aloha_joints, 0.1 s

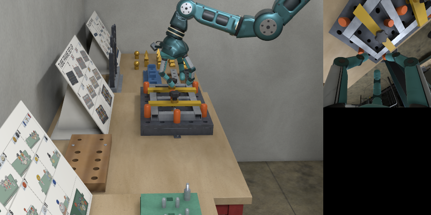R joints 13 32 74 14 -83 152, 552 -92 136, -23 -5 -97, -93 -28 23, 49, tips 0 -33 152, 28 16 152, -28 16 152. Torso joints 837. Base. Camera 678 1305 599, -4 -93 -37, -100 4 1
[0.219, 0.551, 1.296, 0.240, -1.445, 2.656, 0.33, 0.000, -0.033, 0.152, 0.028, 0.016, 0.152, -0.028, 0.016, 0.152, 0.837, 0.000, 0.000, 0.000]

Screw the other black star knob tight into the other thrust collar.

[0.168, 0.455, 1.455, 0.290, -1.459, 2.640, 0.33, 0.000, -0.032, 0.152, 0.028, 0.016, 0.152, -0.028, 0.016, 0.152, 0.837, 0.000, 0.000, 0.000]
